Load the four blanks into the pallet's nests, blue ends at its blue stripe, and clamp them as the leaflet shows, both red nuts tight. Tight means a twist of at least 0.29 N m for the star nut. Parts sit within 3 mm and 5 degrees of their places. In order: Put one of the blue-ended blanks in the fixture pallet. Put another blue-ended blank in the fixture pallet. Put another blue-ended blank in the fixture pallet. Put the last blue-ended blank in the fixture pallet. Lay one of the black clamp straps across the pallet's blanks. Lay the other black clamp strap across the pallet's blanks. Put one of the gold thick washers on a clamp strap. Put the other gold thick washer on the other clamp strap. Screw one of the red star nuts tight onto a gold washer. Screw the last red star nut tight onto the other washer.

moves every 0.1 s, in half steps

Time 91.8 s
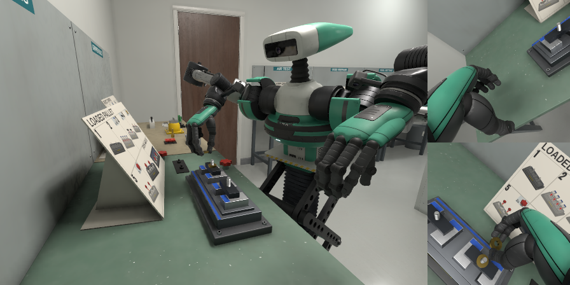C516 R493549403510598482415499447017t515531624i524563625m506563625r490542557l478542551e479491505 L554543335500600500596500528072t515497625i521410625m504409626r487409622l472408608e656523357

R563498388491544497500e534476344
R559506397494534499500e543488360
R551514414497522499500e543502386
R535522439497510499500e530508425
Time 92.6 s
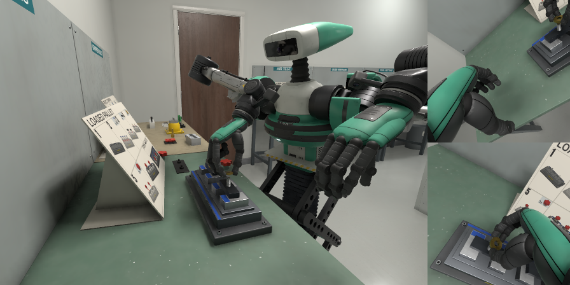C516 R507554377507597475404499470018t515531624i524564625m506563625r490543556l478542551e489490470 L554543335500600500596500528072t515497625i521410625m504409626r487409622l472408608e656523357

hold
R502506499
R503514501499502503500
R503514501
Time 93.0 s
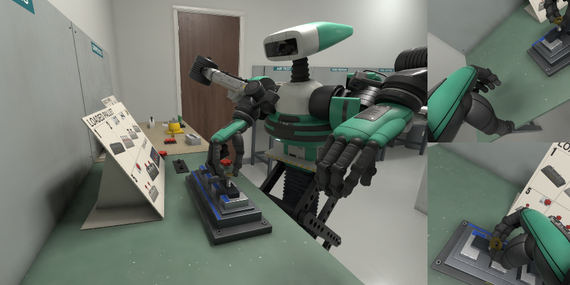C516 R507555377506597475404498471018t515531624i524564625m506563625r490543556l478542551e489490470 L554543335500600501596500528072t515497625i521410625m504409626r487409622l472408608e656523357

R502508499
R501504497t502511496i499494498
R499502496
R501502497
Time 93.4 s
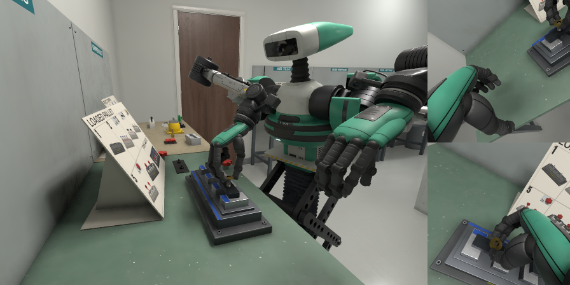C516 R508556376506597475404498471018t515531624i524564625m506563625r490543556l478542551e490491469 L554543335500600501596500528072t515497625i521410625m504409626r487409622l472408608e656523357

R502500496503500501500t501510497m500496498
R502500496515500505500t500509498i499495499m500497499
R503500493527500509500
R502500492533500510500
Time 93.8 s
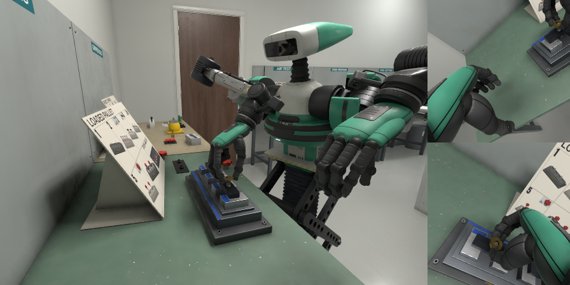C516 R508557376503599484404498471018t515530624i524564625m506563625r490543556l478542551e493491465 L554543335500600500596500528072t515497625i521410625m504409626r487409622l472408608e656523357

R503502493533500510500t501509498
R502500496520500506500
R502500499
hold
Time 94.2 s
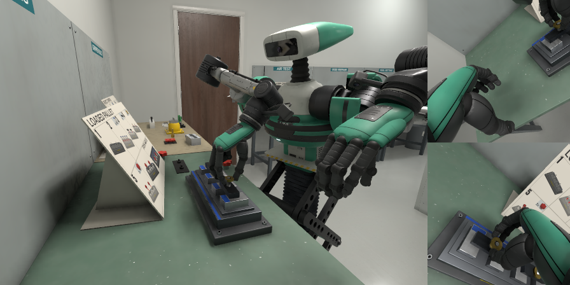C516 R508557375499600500404499471018t514530624i524564626m506564625r490543556l478542551e497491459 L554543335500600501596500528072t515497625i521410625m504409626r487409622l472408608e656523357

hold
R501508502499498503500e504494499
R502518503
R501518502
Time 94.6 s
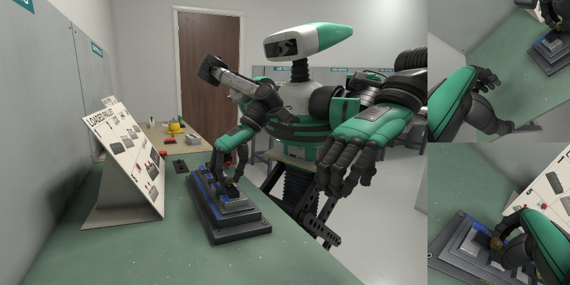C516 R508559376497600499405497470018t514531624i524564626m506564625r490543556l478542551e498491459 L555543335500600501596500528072t515497625i521410625m504409626r487409622l472408608e656523357

R500512500t501507499i500496499
Rt500502500i500498500m500499500
R501506502500500500500t500499500i500501500m500501501
Ri499502500m500502501
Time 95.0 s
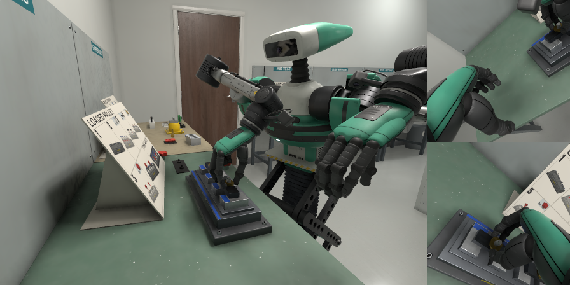C516 R508560376497600499405497470019t514529625i524564626m506563625r490543556l478542551e498491458 L555543335500600500596500528072t515497625i521410625m504409626r487409622l472408608e656523357

Rt500498500i500502500m500503501
Ri500502500m500504501
Rm500504501
Rm500505502
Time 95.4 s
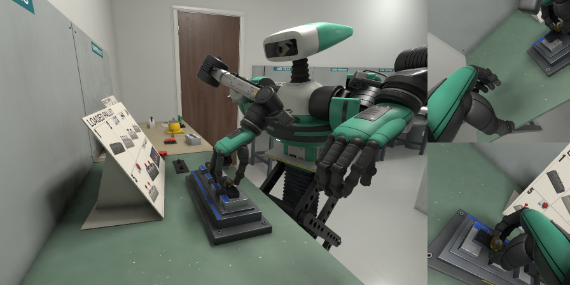C516 R508560376497600499405497470024t514528624i524567626m506566625r490543556l478542551e498491458 L555543335500600501596500528072t515497625i521410625m504409626r487409622l472408608e656523357

Ri500501500m500503501
Rm500501500
R500494500t500499500i500502500
R499474503t500494500i500505500m500504500r500498503l500500502
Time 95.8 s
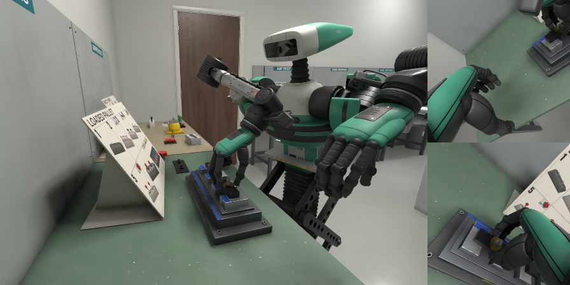C516 R508560376497600499405497470026t514527625i524568626m506568625r490543556l478542551e498492458 L554543335500600501596500528072t515497625i521410625m504409626r487409622l472408608e656523357

R495454508m500504500r500498506l500499503
R482454531t501495500r500498506l500499503
R469466551500498500500r500500503l501498506
R469478551r500500502e471480555
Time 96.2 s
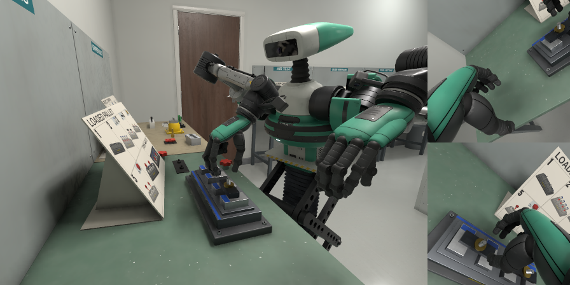C516 R505552381497600499405497470036t515522625i524573626m506572626r490540562l478540555e494488465 L555543335500600501596500528072t515497625i521410625m504409626r487409622l472408608e656523357

R477488539r500500502e485484536
R489494519e495490518
Rr500500502l500500501e498500504
Rr500500502
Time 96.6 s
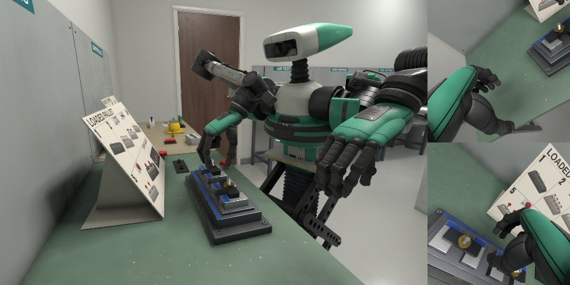C516 R502551386497600499405497469036t515521624i524573626m506572626r490540564l478539559e492485471 L554543335500600501596500528072t515497625i521410625m504409626r487409622l472408608e656524357

hold
hold
Rt500496501i499505501m500496498
Rt500486502i497515502m499483487
Rt500475500i496524500m499474469
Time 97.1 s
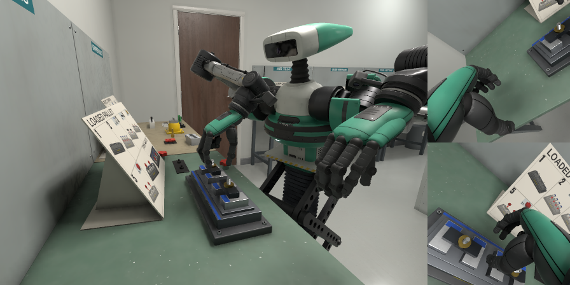C516 R502551386497600499405497469041t515517626i523579627m506566622r490540566l478539559e492486471 L554543335500600501596500528072t515497625i521410625m504409626r487409622l472408608e656524357

Rt500472498i495527497m500476460
Rt500479497i494518496m501489468
Rm501497482
Rm501499492
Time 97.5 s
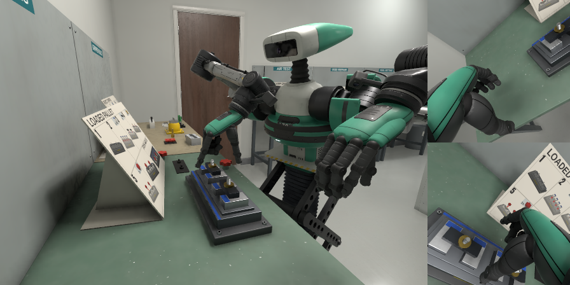C516 R502551386497600499405497469070t515489623i516604624m506543580r490540566l478539559e492486471 L554543335500600501596500528072t515497625i521410625m504409626r487409622l472408608e656524357

Rm500500495
Rm500500496
hold
hold
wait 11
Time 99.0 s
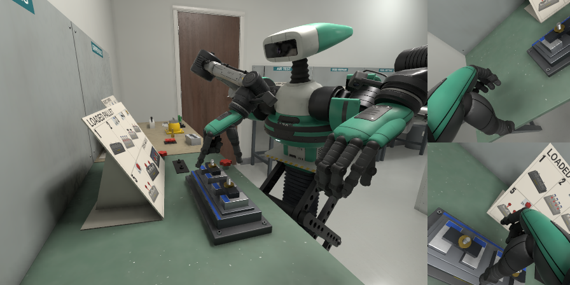C516 R502551386497600499405497469071t515488623i515604624m506543574r490540566l478539559e492486470 L554543335500600501596500528072t515497625i521410625m504409626r487409622l472408608e656524357

R495470508t500505501i500499500
R487438520t500511502i500493501
R470418548t500516501i500489500
R453422578t500513500i500492499e477470594
